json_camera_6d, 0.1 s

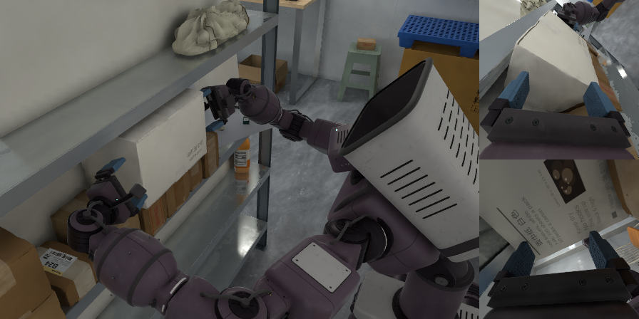R -105 -140 1267, -58 51 -63, 33 86 40, 94. L -261 51 988, 27 -52 81, 39 83 40, 94. Camera 1750, 0 -82 -57
{"right": {"position": [-0.105, -0.140, 1.267], "rotation": [-0.743, -0.028, 0.668, 0.325, 0.858, 0.398], "gripper": 0.094}, "left": {"position": [-0.261, 0.051, 0.988], "rotation": [0.881, -0.208, -0.425, 0.390, 0.828, 0.403], "gripper": 0.094}}

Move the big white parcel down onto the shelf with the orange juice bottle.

{"right": {"position": [-0.131, -0.147, 1.278], "rotation": [-0.742, -0.029, 0.669, 0.325, 0.858, 0.397], "gripper": 0.094}, "left": {"position": [-0.287, 0.042, 1.003], "rotation": [0.889, -0.157, -0.429, 0.339, 0.856, 0.390], "gripper": 0.094}}
